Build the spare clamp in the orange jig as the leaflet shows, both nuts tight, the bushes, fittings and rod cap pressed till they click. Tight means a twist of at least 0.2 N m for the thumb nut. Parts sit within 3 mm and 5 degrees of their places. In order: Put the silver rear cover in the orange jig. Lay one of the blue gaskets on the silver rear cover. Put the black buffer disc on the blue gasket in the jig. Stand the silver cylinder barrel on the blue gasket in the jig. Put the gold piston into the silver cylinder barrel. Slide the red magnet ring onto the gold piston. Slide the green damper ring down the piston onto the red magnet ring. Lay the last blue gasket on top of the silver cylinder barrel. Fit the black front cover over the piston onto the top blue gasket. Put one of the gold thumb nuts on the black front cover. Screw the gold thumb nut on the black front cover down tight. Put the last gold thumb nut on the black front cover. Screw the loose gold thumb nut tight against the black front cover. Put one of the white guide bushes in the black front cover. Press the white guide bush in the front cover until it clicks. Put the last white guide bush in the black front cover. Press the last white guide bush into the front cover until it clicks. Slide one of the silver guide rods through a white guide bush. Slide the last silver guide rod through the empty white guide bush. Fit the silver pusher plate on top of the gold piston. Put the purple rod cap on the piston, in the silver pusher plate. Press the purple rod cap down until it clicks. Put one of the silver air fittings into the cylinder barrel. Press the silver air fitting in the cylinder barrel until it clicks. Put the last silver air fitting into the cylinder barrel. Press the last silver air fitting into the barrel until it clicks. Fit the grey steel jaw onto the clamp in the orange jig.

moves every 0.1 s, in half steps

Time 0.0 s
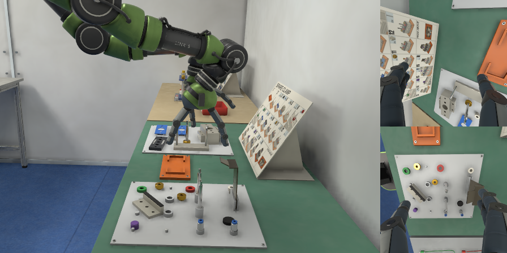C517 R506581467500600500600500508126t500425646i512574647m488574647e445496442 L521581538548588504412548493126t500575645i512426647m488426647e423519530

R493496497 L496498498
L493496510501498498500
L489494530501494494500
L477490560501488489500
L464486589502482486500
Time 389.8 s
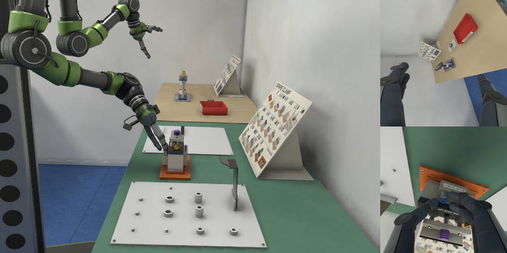C517 R480604523548588498467520592019t500481646i512518647m488517647e389527484 L456531698556550566468587462126t500575645i512426647m488426647e382530611

R491482506500464502500
R487502508500446502500
R488512510500438500500
R487516508502446498500
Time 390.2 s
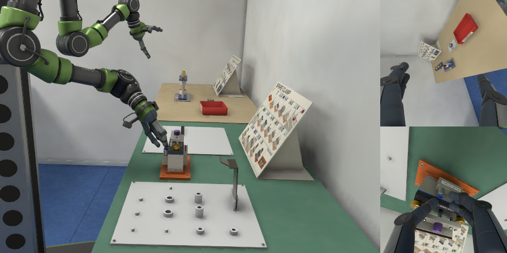C517 R478603524546588509446520582019t500481646i512517647m488517647e383524480 L456531698556550566468587462126t500575645i512426647m488426647e382530611

R491520506502462498500
R494522503
R496524503
R498528500t500502499
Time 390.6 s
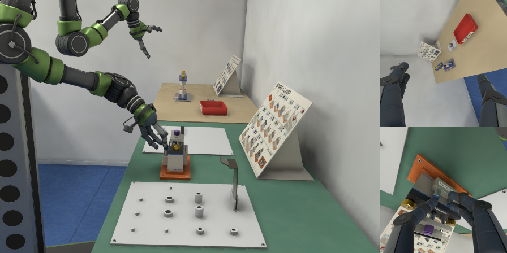C517 R477605525545588517434520572020t500480646i512517647m488517647e380523479 L456530698556549566468587462126t500575645i512426647m488426647e381530611

R498534500
R500534500t500504499
Rt500505500
R498532498
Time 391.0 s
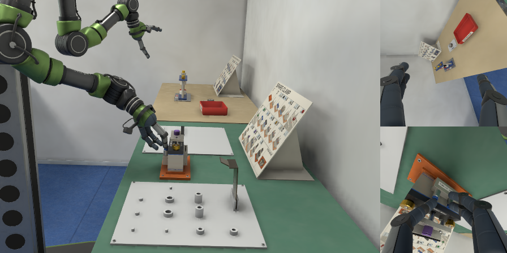C517 R477605525547587516434522572022t500479645i512517647m488517647e380523479 L455530698557549566468587462126t500575645i512426647m488426647e381530611

Rt500506501
R498522498
R500508498t500507501
R500492498t500508501
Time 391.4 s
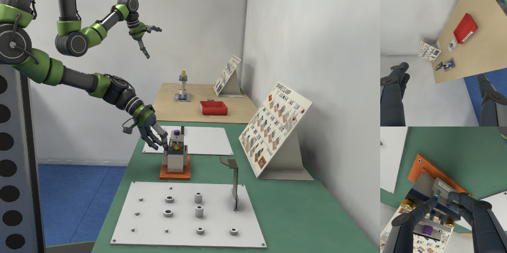C517 R477605525548586516434523572022t500479645i512517647m488517647e380523479 L455531698556549566468587462126t500575645i512426647m488426647e381530611

R500480500t500508500
R500476500503500504500
Rt500502499
Rt500497500
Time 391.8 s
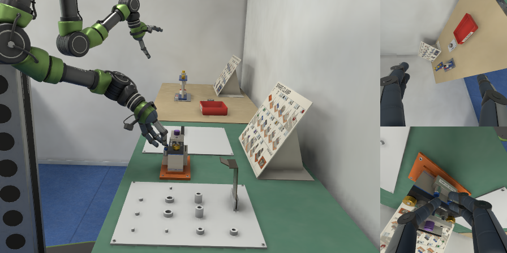C517 R478602525545588517433520572014t500486646i512517647m488517647e379523479 L456531698556550566468587462126t500575645i512426647m488426647e382530611

Rt500496500
Rt500496500
hold
hold
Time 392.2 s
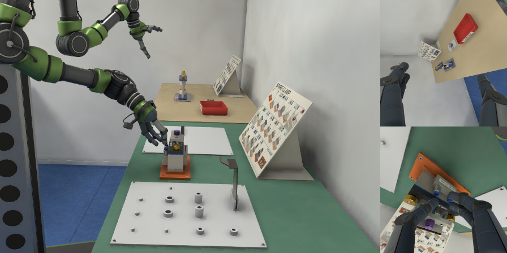C517 R477602525545588517433520572018t500482646i512517647m488517647e379523479 L456530698556550566468587462126t500575645i512426647m488426647e382530611

hold
hold
hold
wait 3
R490492500507516505500t500492500i500508500m500508500
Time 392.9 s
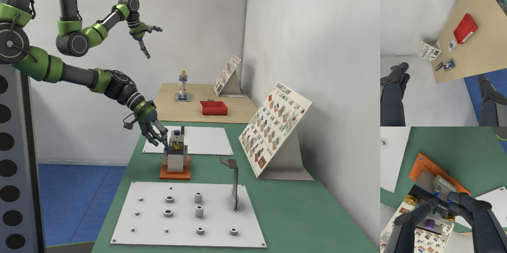C517 R477602525545588517433520572019t500482646i512517647m488517647e378523479 L456530698556550566468587462126t500575645i512426647m488426647e382530611

R480480500516532511500t500483500i500516500m500516500
R467468500526554518500t500476500i500524500m500524500
R461460499530570521500t500479500i500521500m500521500
R459456497533580523500
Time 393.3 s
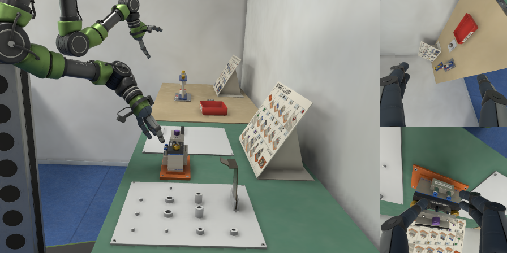C517 R473598525543589517452507588060t500460646i512538647m488538647e379522477 L456530698556550566468587462126t500575645i512426647m488426647e382530611

R461454497533586523500
R466456494535588522500
R472458491534588520500
R479460487535588516500
